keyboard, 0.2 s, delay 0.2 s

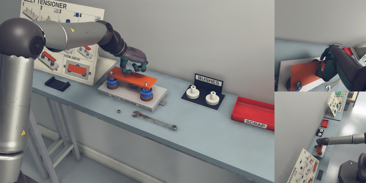R -48 681 923, -2 100 0, 92 2 38, 9, tips 17 30 106, 18 64 108, 6 44 74, -10 40 66, -21 39 59. Base. Camera 1641, -4 64 77, 100 6 0

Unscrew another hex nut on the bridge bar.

> a1 f3 e11 x1
